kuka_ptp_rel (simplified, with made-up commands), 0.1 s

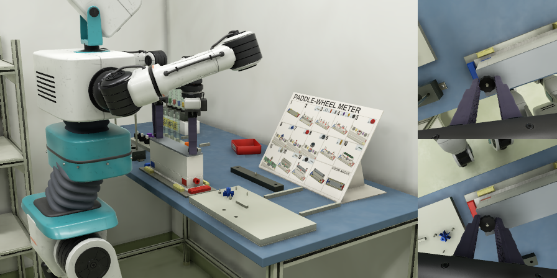R joints 111 28 -105 120 -76 77 -62, 349 -78 136, 0 0 -100, 51 86 0, 28. L joints 92 47 -84 125 95 -95 63, 357 166 136, 0 0 -100, -25 -97 0, 29. Torso joints 385. Base. Camera -457 -1385 550, 54 81 -24, 83 -55 -1

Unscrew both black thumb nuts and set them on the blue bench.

R: PTP_REL {A1 -0.25, A2 0.00, A3 0.22, A4 0.03, A5 -0.22, A6 0.12, A7 -11.77}
R: GRIP(18.6)
L: PTP_REL {A1 0.18, A2 -0.30, A3 -0.35, A4 -0.58, A5 0.17, A6 -0.04, A7 11.78}
L: GRIP(18.8)
